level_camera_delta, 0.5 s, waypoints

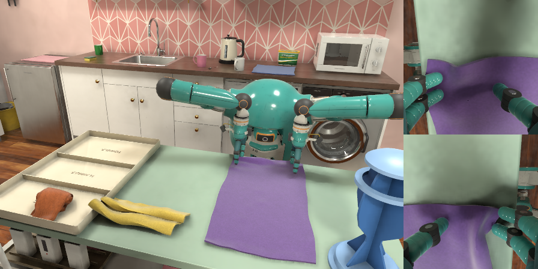R 157 586 1083, -2 100 -7, 28 8 96, 57, tips 0 -37 145, 12 42 146, -12 34 147. L 376 586 1017, -2 100 -7, -28 -7 -96, 61, tips 0 36 145, 12 -43 146, -12 -42 146. Base. Camera 1408, 0 41 91, 100 -1 0

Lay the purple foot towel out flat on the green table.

R500500500500500500497t500500500i500494502m500501500 L501502500499500500494t500500500i500507502m500504502 B500500500
